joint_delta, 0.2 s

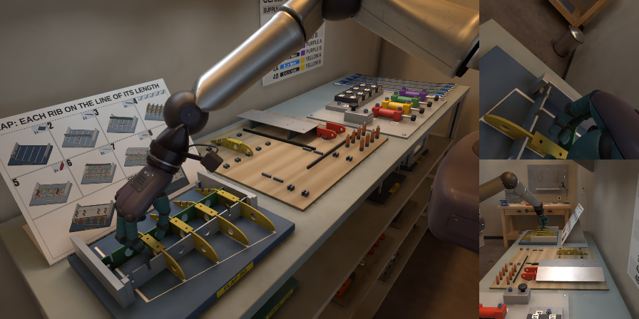R joints 0 68 55 82 -46 26 -32, 515 399 68, 11 -2 -99, 5 100 -2, 23, tips 15 28 125, 23 65 126, 7 66 126, -10 40 66, -21 39 60. Torso joints 759. Base. Camera 76 590 444, 63 -62 -46, -72 -69 -7

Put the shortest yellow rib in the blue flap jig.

R502494504501503505500499t500499500i500500500m500499500r500500500l500500500 B500500500
